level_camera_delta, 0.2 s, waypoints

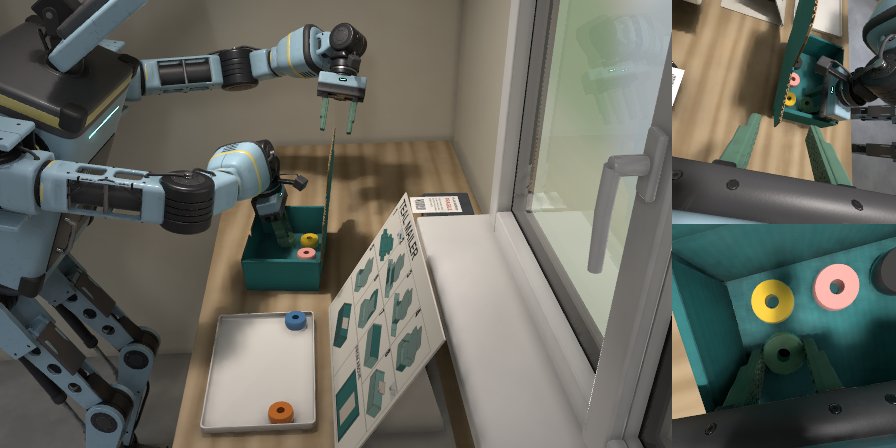R -137 850 1393, 25 97 -1, -6 0 -100, 42. L -14 631 1514, -16 78 -61, -99 -15 6, 50. Base. Camera 876, -1 51 86, 100 2 0

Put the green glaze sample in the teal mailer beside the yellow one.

R500505500500500500492 L500500500 B500500500
